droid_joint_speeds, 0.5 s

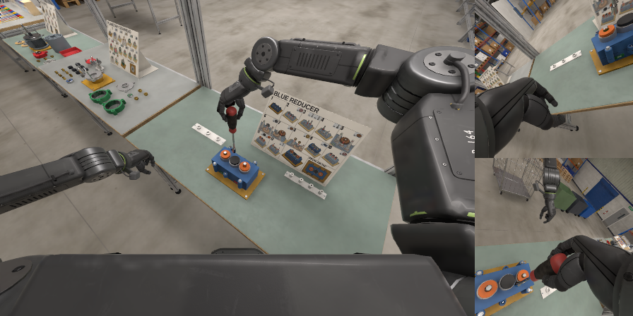R joints 101 23 -102 82 125 -55 -44, 528 19 1195, -1 -1 -100, -3 100 -1, 26, tips 12 20 104, 21 58 106, 4 58 105, -9 35 47, -18 35 43. L joints 44 87 -71 127 42 -42 50, 422 324 1042, 0 0 -100, -99 17 0, 10, tips 13 -24 105, 13 -56 106, 5 -37 62, -9 -34 55, -18 -33 50. Torso joints 893. Base. Head 0 56. Camera 126 1 1551, 56 0 -83, 0 -100 0

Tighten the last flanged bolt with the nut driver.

[-0.21, -0.44, 0.12, -0.94, 0.12, -0.47, -0.71, 0.87, 0.000, 0.000, 0.000, 0.000, 0.000, 0.000, 0.000, 0.000, 0.000, 0.000, 0.000, 0.000, 0.000, 0.000, 0.000, 0.00, 0.00, 0.00, 0.01, 0.00, -0.01, 0.01, 0.88, 0.000, 0.000, 0.000, 0.000, 0.000, 0.000, 0.000, 0.000, 0.000, 0.000, 0.000, 0.000, 0.000, 0.000, 0.000, -0.002, 0.000, 0.000, 0.000, 0.00, 0.00]
